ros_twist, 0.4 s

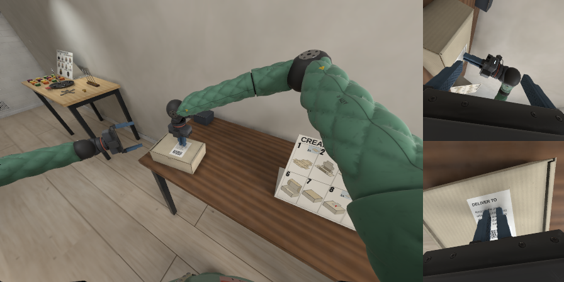R 713 162 100, 0 0 -100, -37 -93 0, 12. L 678 374 188, 52 -86 -3, 20 9 97, 110. Base. Head 0 41. Camera 147 6 626, 75 0 -67, 0 -100 0

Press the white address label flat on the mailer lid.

right_twist: {linear: {x: -0.013, y: 0.012, z: -0.021}, angular: {x: 0.00, y: 0.00, z: 0.02}}
right_gripper: {position: 0.044}
left_twist: {linear: {x: 0.000, y: 0.000, z: 0.000}, angular: {x: 0.00, y: 0.00, z: 0.00}}
left_gripper: {position: 0.110}
cmd_vel: {linear: {x: 0.000, y: 0.000}, angular: {z: 0.000}}
head: {pan: 0.00, tilt: 0.00}
